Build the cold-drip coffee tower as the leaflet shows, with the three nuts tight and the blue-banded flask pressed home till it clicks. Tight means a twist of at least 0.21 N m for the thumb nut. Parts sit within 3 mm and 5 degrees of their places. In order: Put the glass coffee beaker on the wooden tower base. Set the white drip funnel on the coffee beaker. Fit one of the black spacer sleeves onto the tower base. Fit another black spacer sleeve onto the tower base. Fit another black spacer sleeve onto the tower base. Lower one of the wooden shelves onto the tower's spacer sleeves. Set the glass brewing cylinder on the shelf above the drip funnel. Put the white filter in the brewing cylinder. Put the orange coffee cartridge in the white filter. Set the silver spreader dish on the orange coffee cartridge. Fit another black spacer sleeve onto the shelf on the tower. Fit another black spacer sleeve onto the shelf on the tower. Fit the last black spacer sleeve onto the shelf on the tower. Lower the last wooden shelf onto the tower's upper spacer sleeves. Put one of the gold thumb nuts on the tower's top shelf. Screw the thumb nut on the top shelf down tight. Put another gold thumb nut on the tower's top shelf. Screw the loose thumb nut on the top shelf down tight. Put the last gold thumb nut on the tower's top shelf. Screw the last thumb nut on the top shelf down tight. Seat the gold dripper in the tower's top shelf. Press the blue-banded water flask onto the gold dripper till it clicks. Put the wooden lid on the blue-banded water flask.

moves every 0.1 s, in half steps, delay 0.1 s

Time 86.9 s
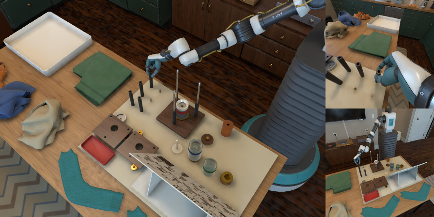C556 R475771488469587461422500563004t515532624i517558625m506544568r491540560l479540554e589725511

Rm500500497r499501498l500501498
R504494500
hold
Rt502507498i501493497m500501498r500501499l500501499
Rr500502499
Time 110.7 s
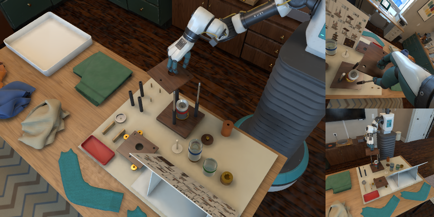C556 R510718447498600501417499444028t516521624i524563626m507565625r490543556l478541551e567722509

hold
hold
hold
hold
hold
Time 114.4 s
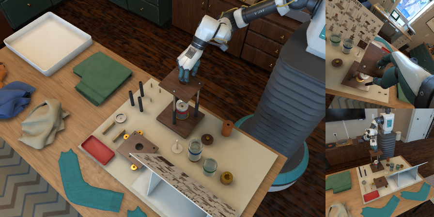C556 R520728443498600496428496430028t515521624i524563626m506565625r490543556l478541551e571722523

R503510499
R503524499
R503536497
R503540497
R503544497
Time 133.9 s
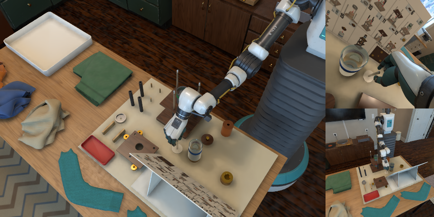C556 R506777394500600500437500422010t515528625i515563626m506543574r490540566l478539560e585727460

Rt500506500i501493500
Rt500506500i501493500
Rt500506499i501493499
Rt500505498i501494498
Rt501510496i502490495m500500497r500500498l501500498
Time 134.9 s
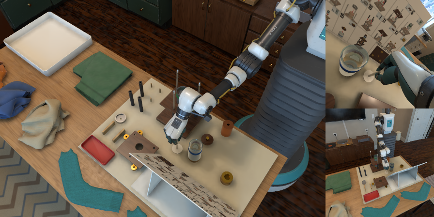C556 R506777394500600500437500422000t515535624i516554625m506543571r490540563l479539557e585727460

Rm500500497r500500497l500500498
hold
Rm500500497r500501497l500501498
hold
R504478501m500500497l500501498
R504446500
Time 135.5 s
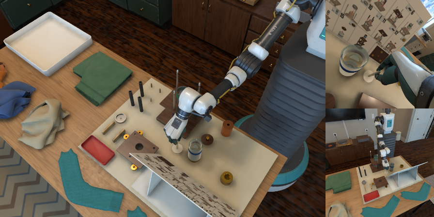C556 R506777394500600500437500422000t515535624i516554625m506544566r491541558l479540553e585727460

R504416501m500501498r499501499l500501499
R502400505498502499500
R502396516497502497500
R503396525494504498500r500502499l500501499
R506398534492504499500
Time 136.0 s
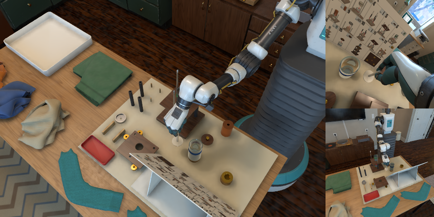C556 R507757395501600498436499423000t515535624i516554625m506545563r490541557l478541552e583726461

R511400545490504498500
R515408555492502499500
R520412561492500499500
R526420566494496500500
R530428573497492503500
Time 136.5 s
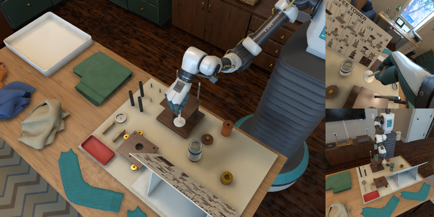C556 R509732407500600490434493425000t515535624i516554625m506545563r490543556l478542551e578727471

R533442581501486503500
R533452588507482503500
R520464587513480501500
R500478579516478498500
R490498560512482496500
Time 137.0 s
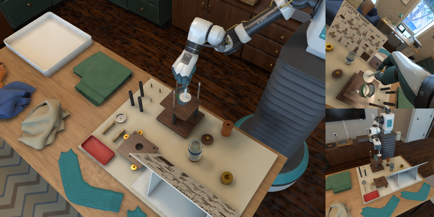C556 R516718428498600493444493417000t515535624i516554625m506545563r490543556l478542551e569725496

R490516537507490498500
R496518516503496499500
R500508504503498499500
hold
R503496499500500500500
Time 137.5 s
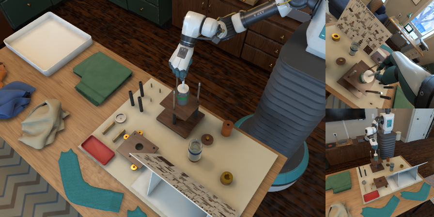C556 R513721438500600500452500412000t515535624i516554625m506545563r490543556l478542551e566719508

hold
hold
R504500500499500502500
R505504498497500503500
R505508498496500505500
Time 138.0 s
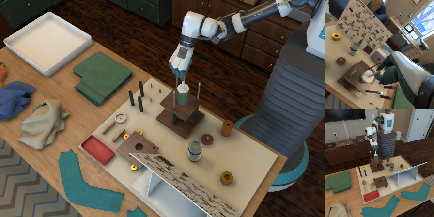C556 R513721438500600500452500412000t515535624i516554625m506545563r490543556l478542551e566720509

R504508500497500503500
R504508501
R504508501
R503508499t503515496
R503508499
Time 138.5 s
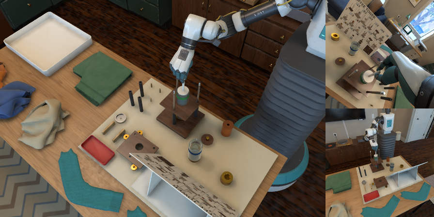C556 R514724438498600498452497412000t515535624i516554625m506545563r490543556l478542551e567720513

R503508499
R502504501
hold
hold
hold
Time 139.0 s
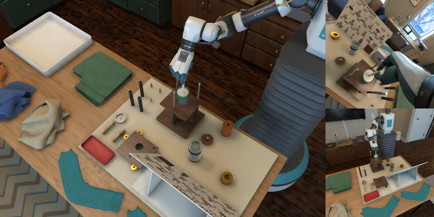C556 R514726438498600498452497412000t516535625i516554625m506545563r490543556l478542551e568721513

R503508499503500499500
R503520497504500500500
R503526499504500500500
R503530499503500497500
R502532501503500499500
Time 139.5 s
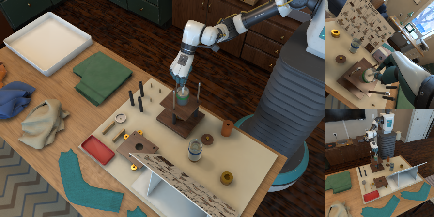C556 R514731438499600500452500412000t516535625i516554625m506545563r490543556l478542551e569723512

R502534501
R502530501
R503524499
R503512499
hold
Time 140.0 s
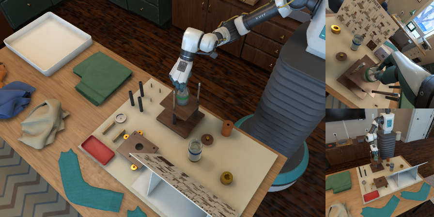C556 R514740438500600501452501412000t516535625i516554625m506545563r490543556l478542551e572727512

hold
Rt501511496i502489496
Rt500504499i500496499
R503496499t500499500i500501500
Rt500497500i500503500
Rt500495500i499505500
Rt500492499i499510499m500500502r500498503l500498504
Rt500495500i499508500m500499507r500497504l500499503
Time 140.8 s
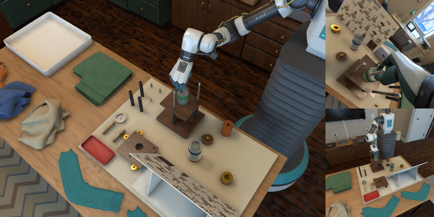C556 R513740438499600501452501412004t516532625i516558626m506545563r490543556l478542551e572727512

Rt500498500m500499505r500499504l501498506
R503492499r500499503
R503468499m500499504l500500503
R506440496500498500500r500500502l500500502
R514430480502488501500r500500502l500500502
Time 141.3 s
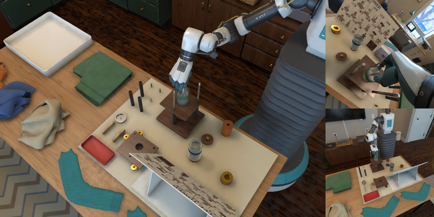C556 R513738438500600501452501412012t516528625i515566626m507543569r490540561l478540557e572726511

R526440461502478501500m500500502r500500502l501499502
R541466438501472503500r500500502
R555494429501472503500m500501502r500500502
R565528435501474503500r500500502
R567552447501478503500r500500502
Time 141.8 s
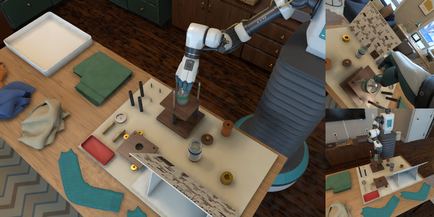C556 R521727426498600502469501405011t516528625i515566626m507543573r490540564l479539559e571727494

R569568460500482500500
R568570468500484500500
R567574476501486498500
R567576481501486498500
R571578487499482497500
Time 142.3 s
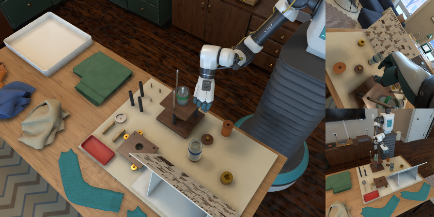C556 R538745416497600502485501401012t516528625i515566626m507543574r490540566l479539559e588740485

R575578494499480497500
R578574502499476497500
R580570505499472497500
R573554506499470497500
R562540506499472497500
